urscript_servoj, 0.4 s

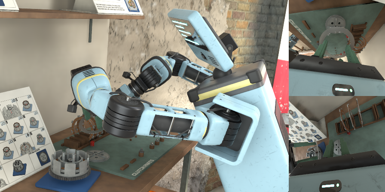R joints 133 14 -94 109 -120 75 -65, 528 54 184, 67 24 -70, -7 -92 -38, 21. L joints 129 49 -92 95 -62 75 110, 533 185 171, 2 -49 -87, 91 -36 22, 58. Torso joints 406. Base. Camera -59 1377 602, 31 -92 -24, -94 -34 9
servoj([2.3219, 0.2462, -1.6379, 1.9065, -2.0962, 1.3169, -1.1431]) # right
rq_move(206) # right
servoj([2.2579, 0.8632, -1.5999, 1.6629, -1.0741, 1.3123, 1.9280]) # left
rq_move(120) # left
set_torso([0.406])
set_base([0.000, 0.000, 0.0000])

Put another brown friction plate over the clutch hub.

servoj([2.3547, 0.1203, -1.7444, 1.7378, -2.0626, 1.4151, -1.3133]) # right
servoj([2.3275, 0.8979, -1.6696, 1.6657, -1.1764, 1.4265, 2.1173]) # left
rq_move(107) # left
set_base([0.000, 0.000, 0.0004])
